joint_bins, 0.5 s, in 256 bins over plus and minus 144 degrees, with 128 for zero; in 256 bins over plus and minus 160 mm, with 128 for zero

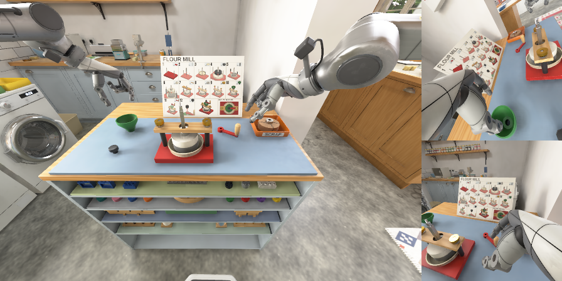R joints 116 85 -95 121 -83 42 -102, 519 -112 183, 0 58 -82, 100 -1 0, 28, tips 14 20 134, 17 81 135, 6 47 80, -11 44 71. L joints 118 84 -105 95 132 -57 -26, 643 354 164, 0 0 -100, -63 78 0, 41, tips 12 -11 134, 16 -91 136, 6 -47 80, -11 -43 71. Torso joints 553. Camera 140 2 383, 77 1 -63, 2 -100 0

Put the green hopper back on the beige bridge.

128 128 128 128 128 128 128 70 128 128 128 128 128 128 128 128 128 128 128 128 131 128 120 133 117 137 147 102 128 128 128 128 128 128 128 128 128 128 128 128 127
